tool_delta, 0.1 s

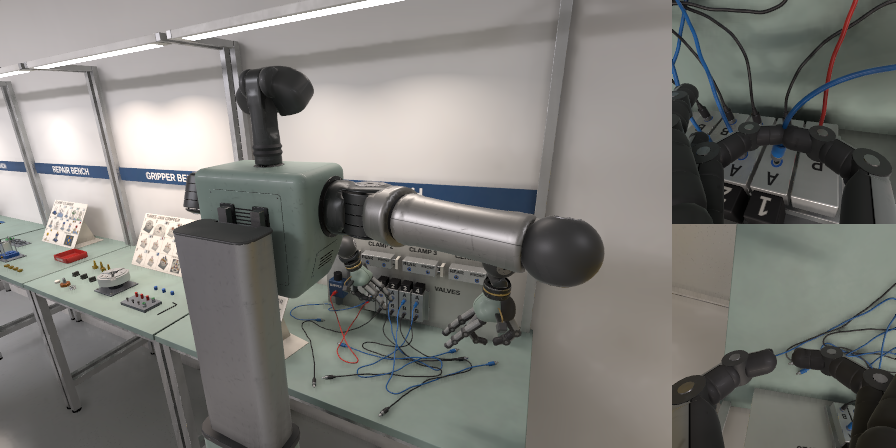R 351 575 765, 1 100 8, -99 0 14, 11, tips 0 -15 129, 23 103 129, 0 14 130, -23 103 129. L 87 673 1170, 33 94 4, -75 24 61, 0, tips 0 7 128, 23 -77 145, 0 -5 131, -23 -77 145. Base. Camera 793, -2 31 95, 100 5 0

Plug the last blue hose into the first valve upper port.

R500500500500500500499t500500500i500500500r500500500 L490491513500498494500t500495498i500501500m500511494r500499500 B500500500
